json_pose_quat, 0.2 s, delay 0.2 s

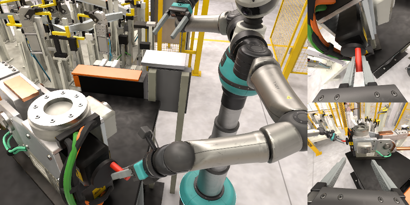R 322 33 475, 42 76 -50, 83 -54 -12, 80. L 377 513 253, 71 -16 -69, -49 -81 -32, 18. Camera 220 882 828, 13 -77 -63, -99 -17 1
{"right": {"position": [0.322, 0.033, 0.475], "rotation": [0.284, -0.775, -0.388, -0.411], "gripper": 0.080}, "left": {"position": [0.377, 0.513, 0.253], "rotation": [0.047, -0.868, 0.302, -0.392], "gripper": 0.018}}

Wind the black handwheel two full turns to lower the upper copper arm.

{"right": {"position": [0.321, 0.032, 0.476], "rotation": [0.284, -0.774, -0.388, -0.411]}, "left": {"position": [0.389, 0.536, 0.279], "rotation": [0.054, -0.866, 0.299, -0.397], "gripper": 0.014}}
